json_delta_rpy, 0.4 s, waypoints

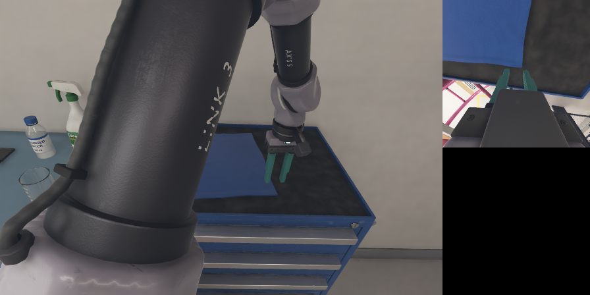R 745 64 1026, 0 0 -100, 77 -64 0, 30. Camera 292 -152 1460, 60 55 -58, 70 -71 4

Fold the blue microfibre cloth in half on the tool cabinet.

{"arm": {"position": {"x": 3.6, "y": -1.7, "z": -15.1}, "rotation": {"roll": 0.0, "pitch": 0.1, "yaw": 2.5}}}
